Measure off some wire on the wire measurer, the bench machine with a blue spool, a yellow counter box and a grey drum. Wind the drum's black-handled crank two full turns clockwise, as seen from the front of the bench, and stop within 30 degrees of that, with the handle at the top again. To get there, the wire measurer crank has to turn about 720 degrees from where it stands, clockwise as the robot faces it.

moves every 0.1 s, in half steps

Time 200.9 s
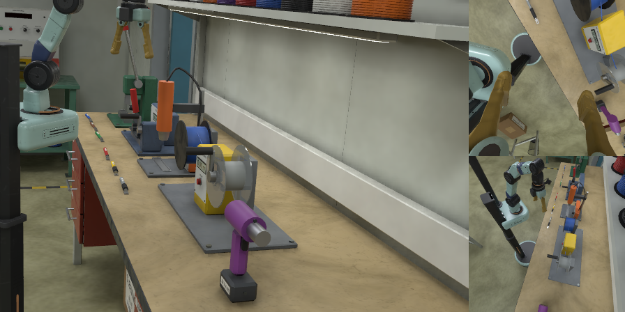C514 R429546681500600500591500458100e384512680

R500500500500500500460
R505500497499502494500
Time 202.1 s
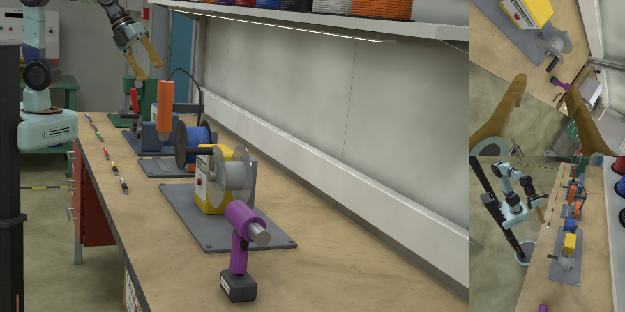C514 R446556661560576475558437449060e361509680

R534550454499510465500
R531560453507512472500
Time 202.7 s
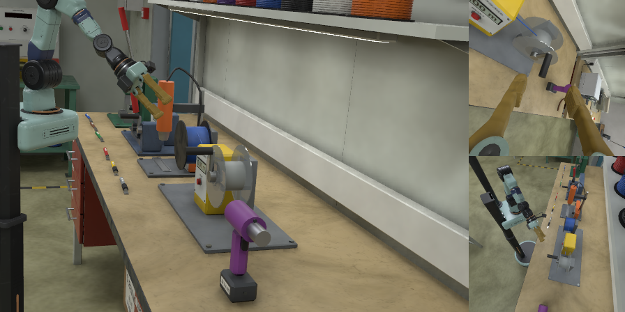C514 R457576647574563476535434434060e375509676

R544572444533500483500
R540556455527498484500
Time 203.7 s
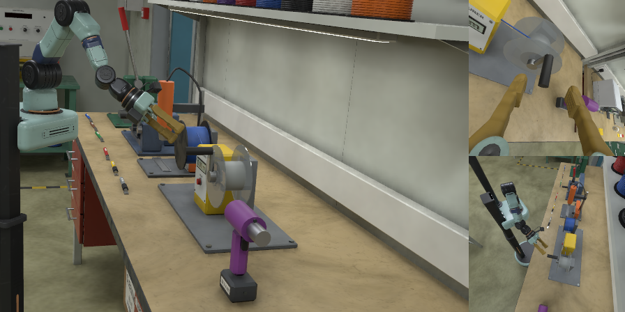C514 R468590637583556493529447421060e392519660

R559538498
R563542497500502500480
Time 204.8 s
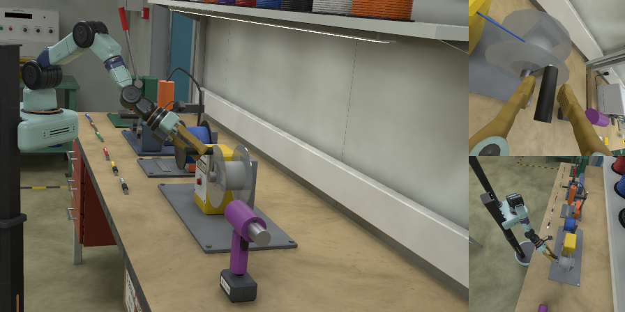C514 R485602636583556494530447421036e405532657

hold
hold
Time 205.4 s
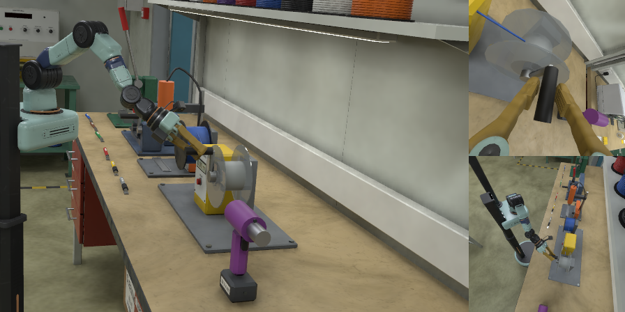C514 R485602636582556493530447421024e405532657

R507496482
R513496465
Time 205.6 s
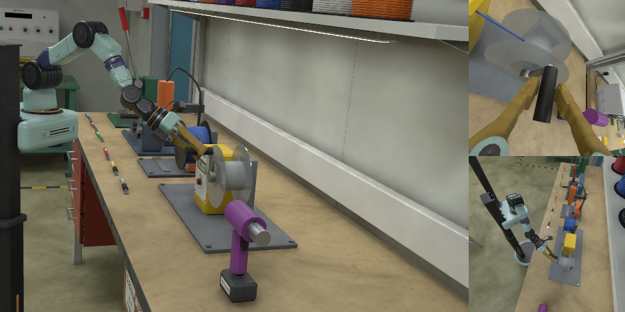C514 R485601635582556494530447421024e405532657

R519498451
R520502447
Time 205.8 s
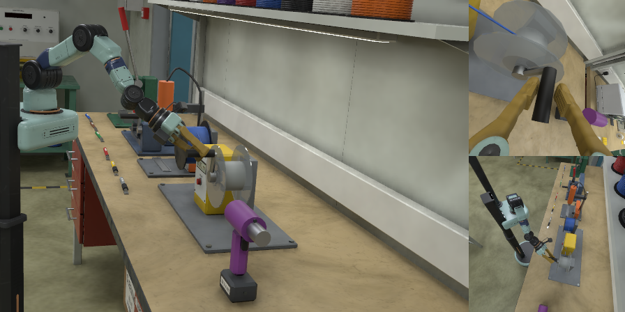C514 R487602631582556494531447421025e406535654

R519512445
R518520447
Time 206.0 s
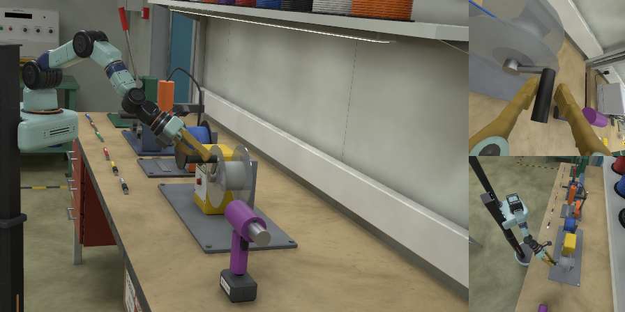C514 R489604626582557494531447421026e407539652

R516522456
R512522467
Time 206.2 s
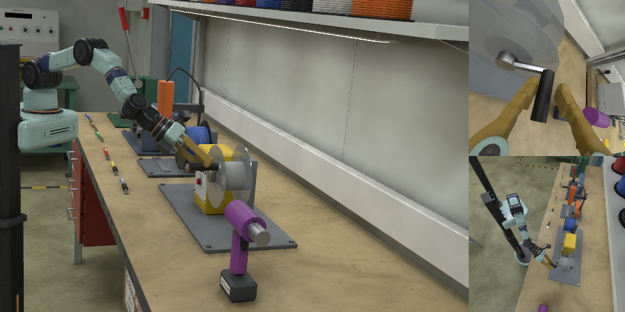C514 R490606623582557495531447421027e408544649

R504516489500504498500
R495516507
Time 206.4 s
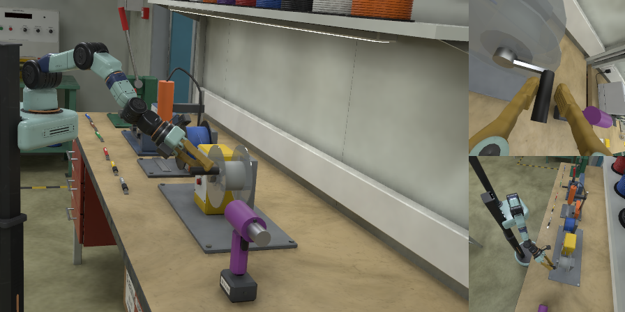C514 R490608623583556494530447421025e408545649

R495530507
R499546504
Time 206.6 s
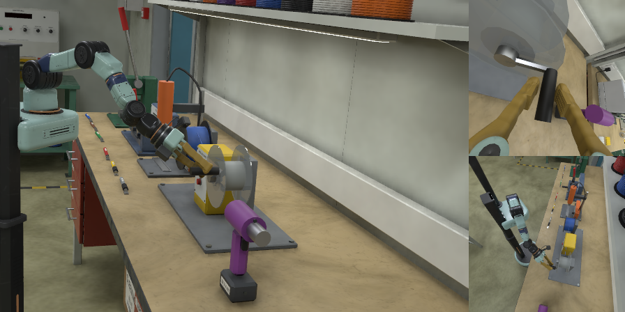C514 R490610622583556493529447420025e408545650

R502562500
R502572500
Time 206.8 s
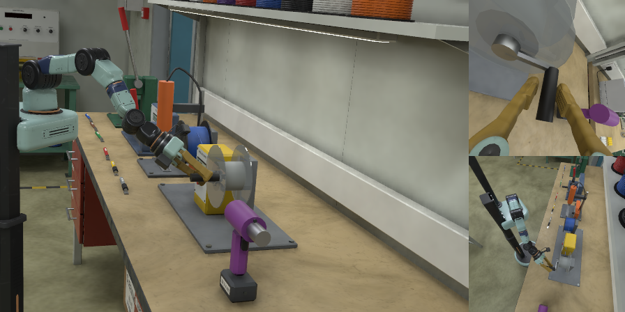C514 R490616620583555493528447420026e410550648

R498574511
R494572522
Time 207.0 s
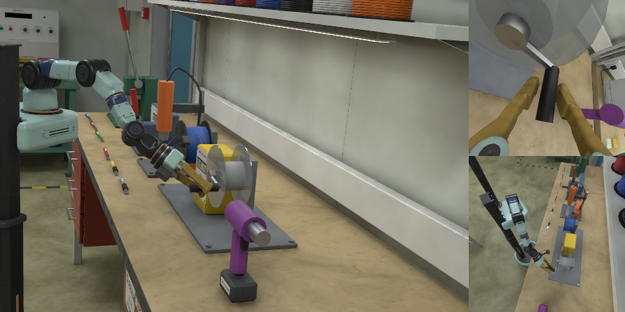C514 R490624620583555493529447420025e410557647

R489568537
R484558552
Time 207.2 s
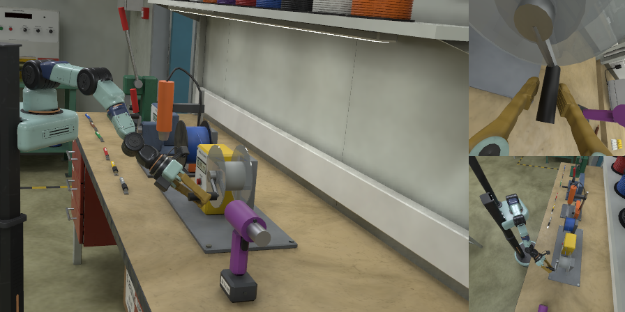C514 R490631623583556493529447420025e411562648

R479544566
R474526573
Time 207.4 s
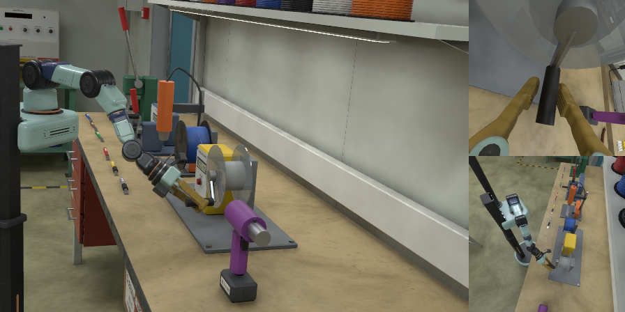C514 R488636629583556493529447420024e413562650

R469508576
R469496576
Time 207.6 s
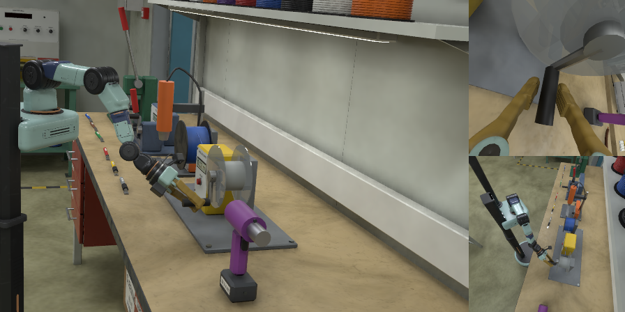C514 R485637636583556493529447420024e414560653

R472490571
R476486564
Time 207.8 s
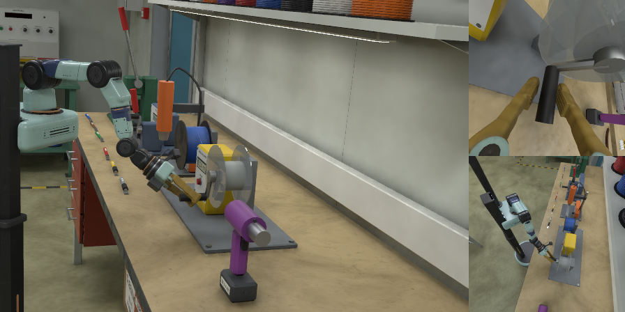C514 R482636643583556492528447420025e416556656

R479476557
R483466546
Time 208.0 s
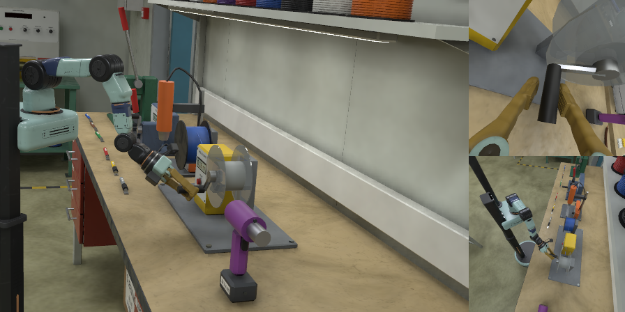C514 R481634647583555492528446420026e416552659

R493464518
R505464493
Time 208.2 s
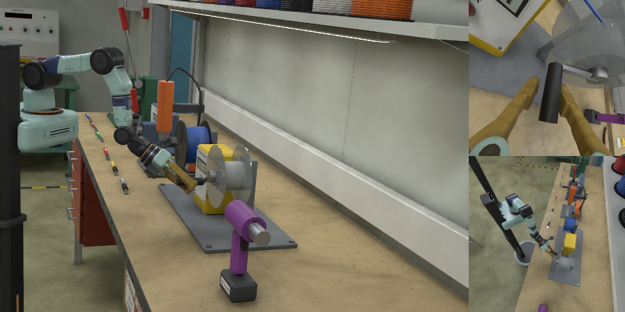C514 R479629650582556492529447420024e415547661

R505446493
R500426502
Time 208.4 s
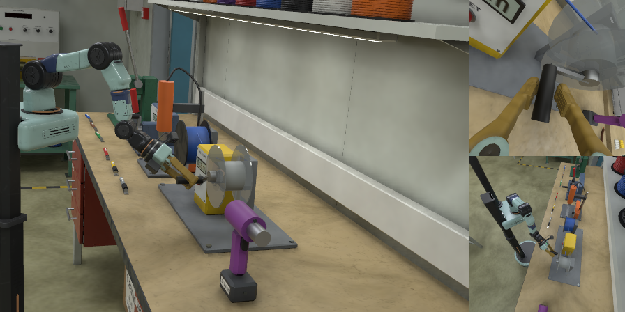C514 R479625651582557494531447421026e414544660

R503414495
R508420480
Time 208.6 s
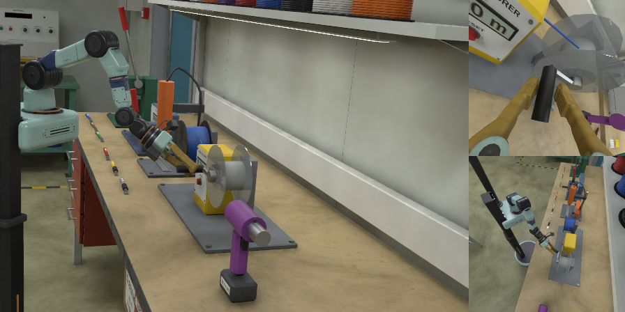C514 R479616652582557494531447421026e411536662

R514432460
R520446449
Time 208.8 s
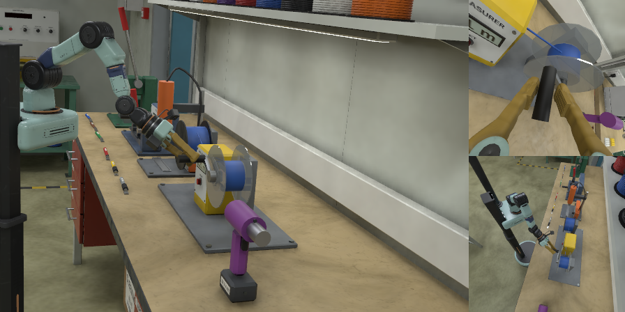C514 R479610650582557494531447421025e407531662

R526460438
R529474433
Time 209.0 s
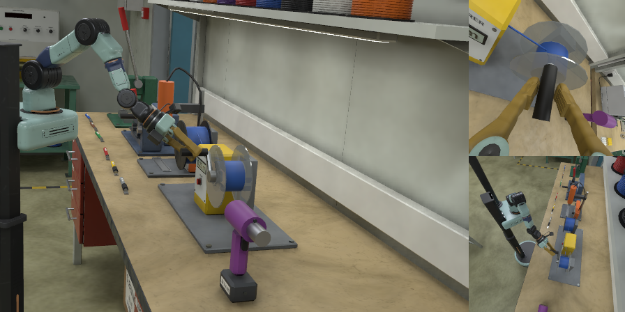C514 R481605645582557494531447421024e406530660

R529480433
R525484434
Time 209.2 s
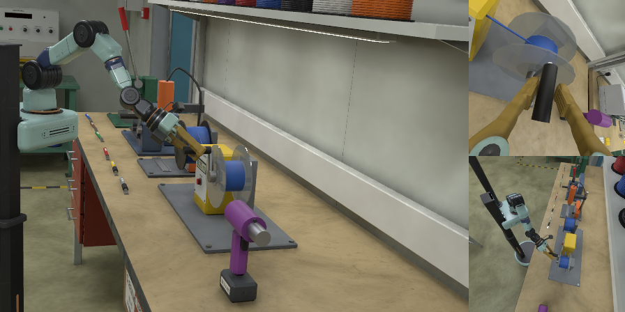C514 R484603639582557494530447421024e405532657

R522490436
R521496441
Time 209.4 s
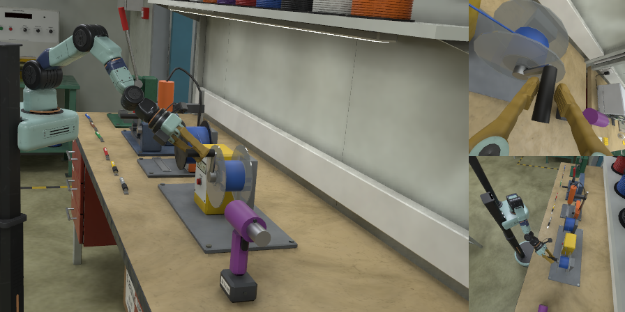C514 R487602631582557494531447421025e406535654

R519508445
R518518447
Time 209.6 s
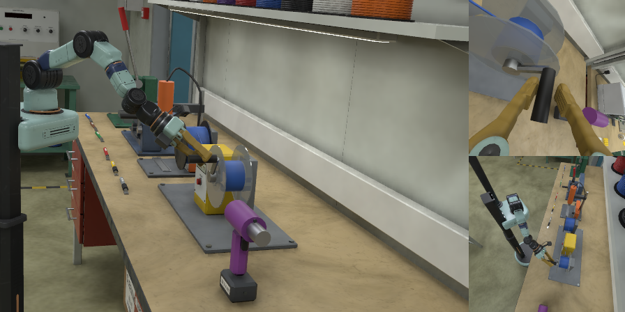C514 R488603627582557494531448421026e407539652

R515522454
R511522465
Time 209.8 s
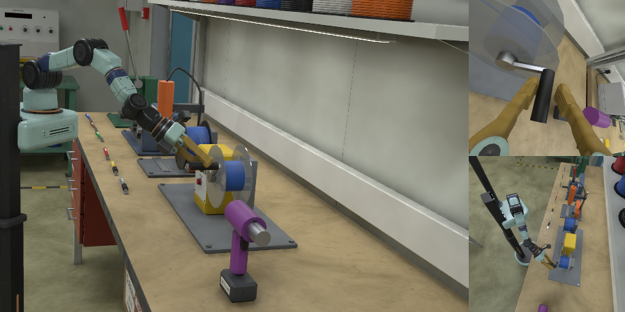C514 R490607623582557495531448421027e408544649

R504516491
R496514509
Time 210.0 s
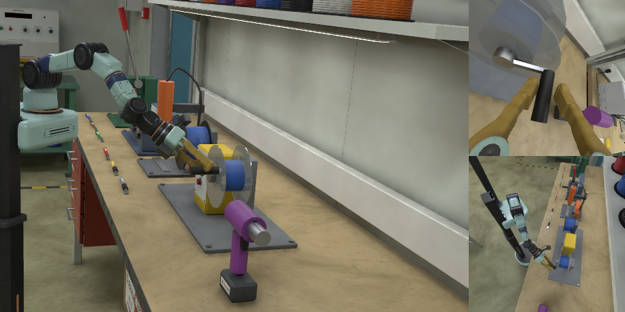C514 R490608623583556494530447420025e408545649

R496530509
R498546502
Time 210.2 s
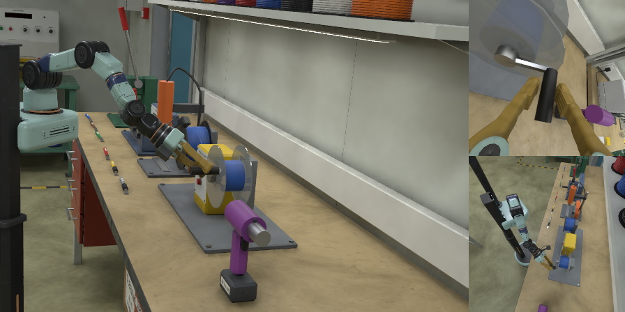C514 R490610622583556493529447420025e409545650

R500562498
R500572500
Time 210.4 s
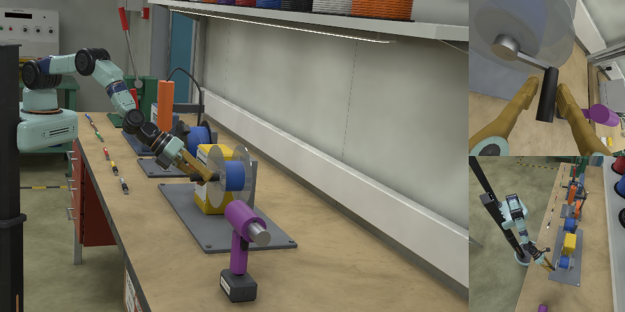C514 R490616621583555493529447420026e410550648

R498574511
R494572522
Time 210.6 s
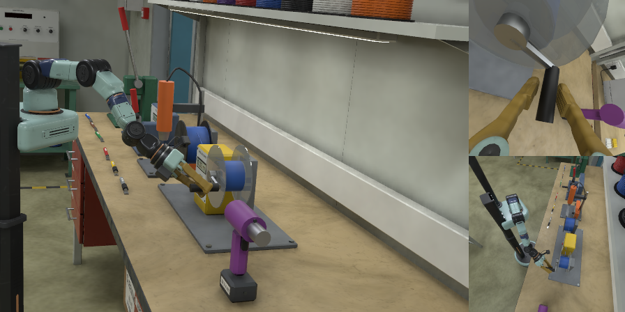C514 R491624620583555493529447420025e410557647

R487568537
R482560553
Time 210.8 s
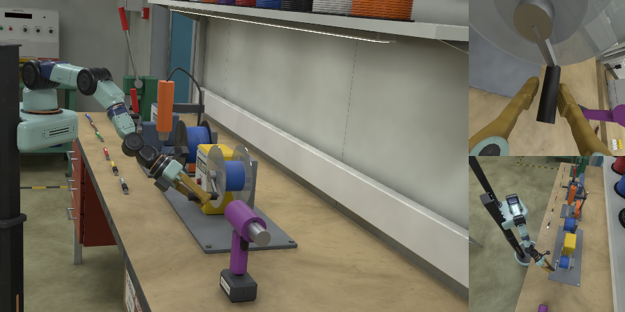C514 R490631623583556493529447420025e411562648

R477544566
R474526573
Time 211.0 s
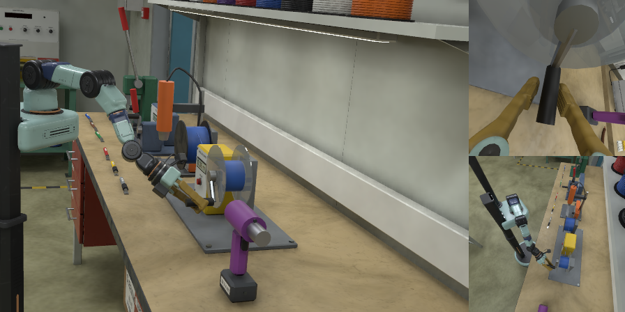C514 R488636629583556493529447420025e413563650

R470506575
R469496578
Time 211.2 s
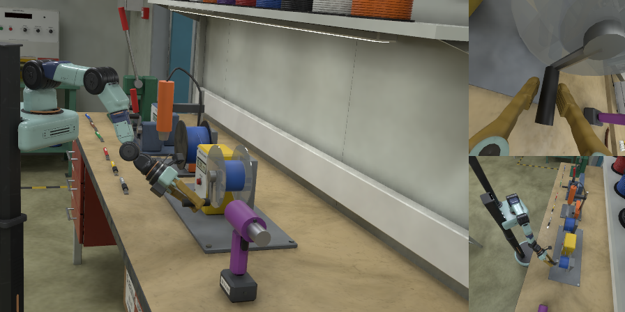C514 R485637636583556493529447420024e414560653

R470490573
R475486566
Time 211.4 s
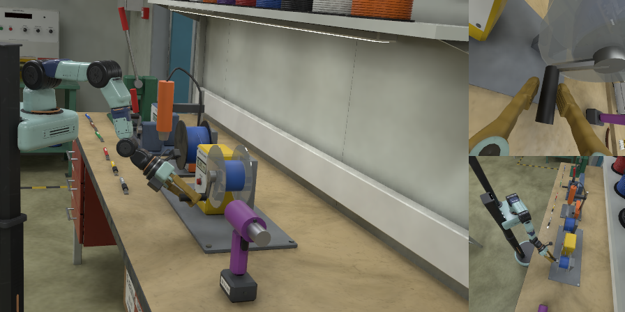C514 R482636643583556492528447420025e416556656

R479474557
R483466546
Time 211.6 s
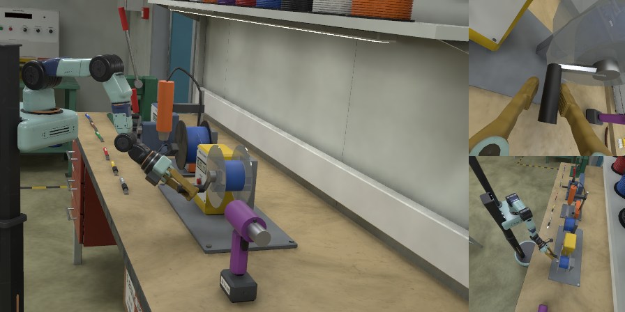C514 R480633648583555492528446420025e416552660

R495464517
R503464493
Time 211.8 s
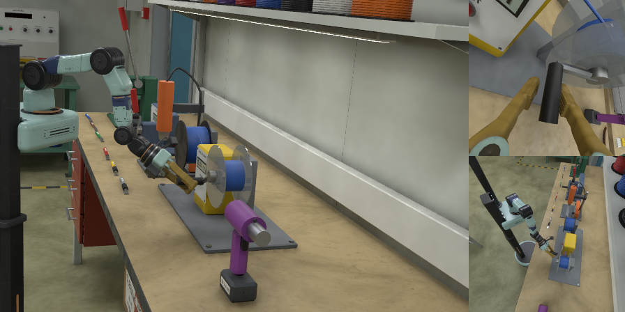C514 R480629650582556492529447420024e415548661

R503446493
R498426502
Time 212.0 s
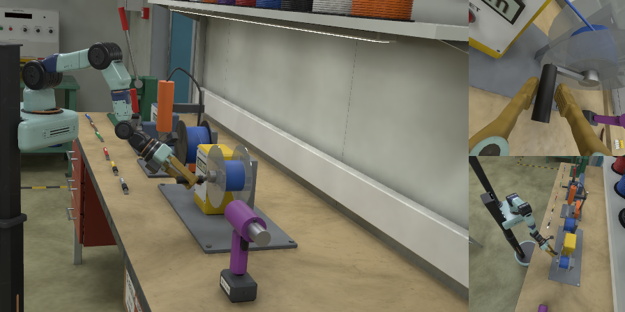C514 R479625651582557493531447421026e414544660

R503414495
R508420480
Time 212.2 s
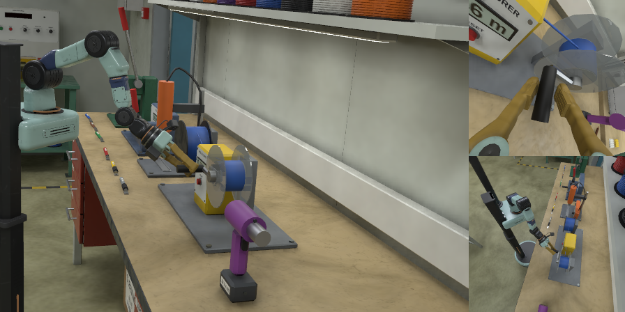C514 R479616652582557494531447421026e411536662

R514432460
R520446449
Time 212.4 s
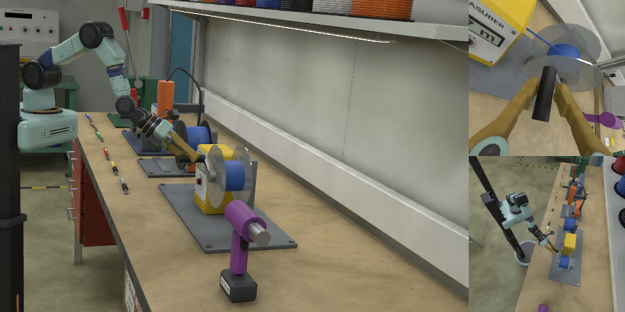C514 R480609649582557493530447421025e407532662

R524462440
R526474438
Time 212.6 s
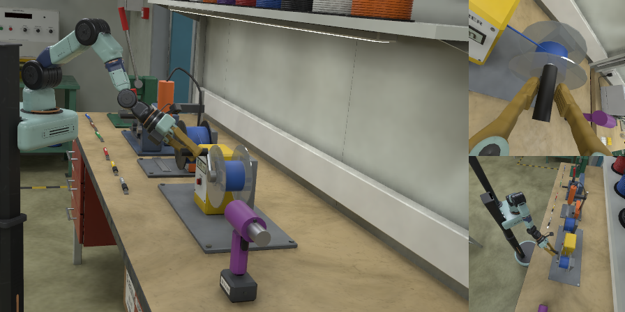C514 R482604643582556494530447421024e406530660

R520482447
R515486462
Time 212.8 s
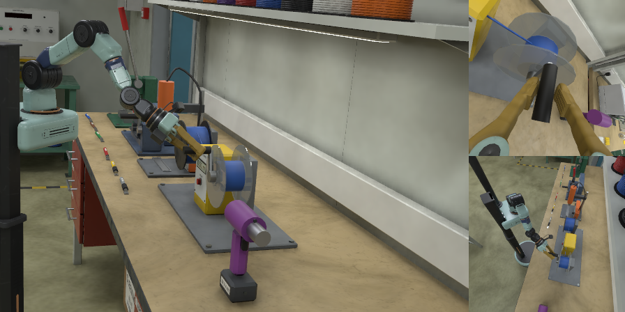C514 R484603638582556494530447421025e405532658

R508492478
hold
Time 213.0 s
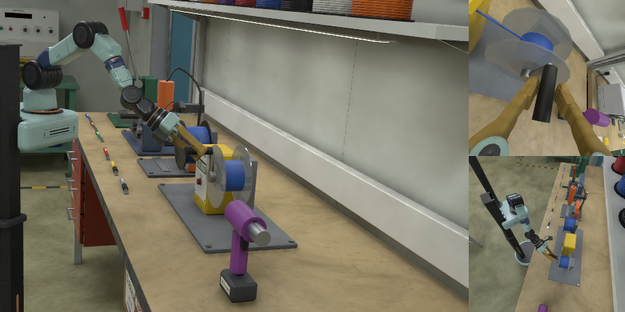C514 R485602636582557494530447421025e405532657

hold
hold
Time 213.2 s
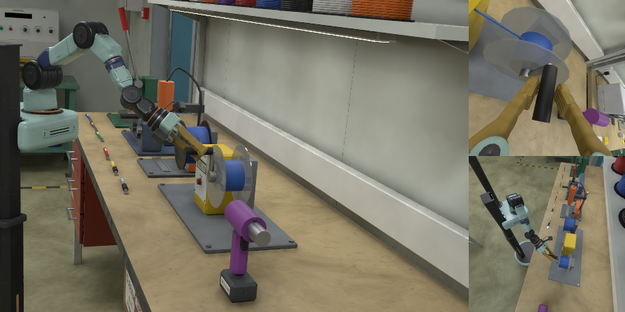C514 R485602635582556493530447421025e405532657

R500500500500500500500
hold
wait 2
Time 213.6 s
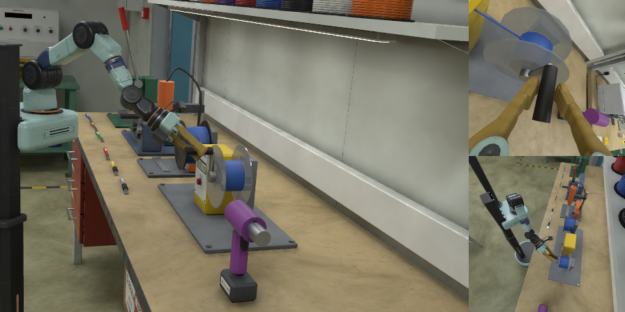C514 R485602635582556494530447421024e405532657

R500500498500500500521
hold
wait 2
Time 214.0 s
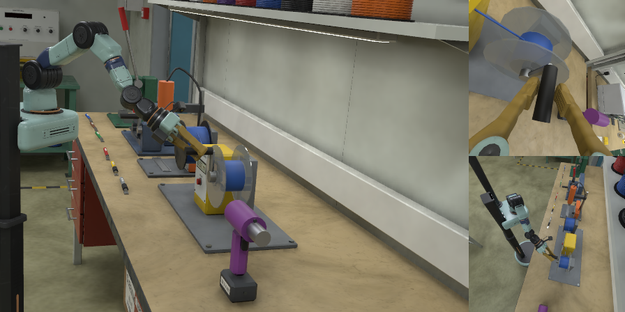C514 R485602635582556494530447421025e405532657

hold
R500500500
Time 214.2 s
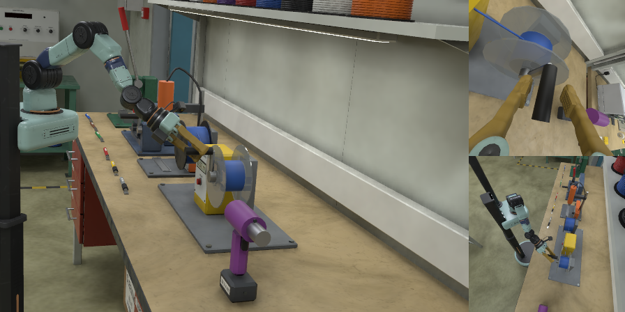C514 R485602635582556494530447421045e405532657

hold
hold
